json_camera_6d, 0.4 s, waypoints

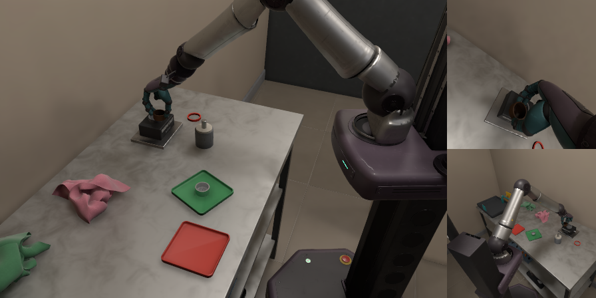R -203 -116 1221, -2 79 61, -91 -27 32, 35, tips 15 20 124, 24 70 125, 6 72 125, -10 42 60, -21 40 55. Base. Camera 766, 2 -79 -61
{"arm": {"position": [-0.203, -0.116, 1.221], "rotation": [-0.416, 0.547, -0.726, -0.909, -0.269, 0.318], "gripper": 0.035, "thumb": [0.015, 0.020, 0.124], "index": [0.024, 0.070, 0.125], "middle": [0.006, 0.072, 0.125], "ring": [-0.010, 0.042, 0.060], "little": [-0.021, 0.040, 0.055]}, "base": [0.000, 0.000, 0.000]}

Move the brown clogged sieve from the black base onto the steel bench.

{"arm": {"position": [-0.160, -0.029, 1.168], "rotation": [-0.416, 0.549, -0.725, -0.909, -0.265, 0.321], "gripper": 0.020, "thumb": [0.015, 0.026, 0.123], "index": [0.023, 0.066, 0.125], "middle": [0.006, 0.070, 0.125], "ring": [-0.010, 0.041, 0.060], "little": [-0.021, 0.040, 0.056]}, "base": [0.000, 0.000, 0.000]}
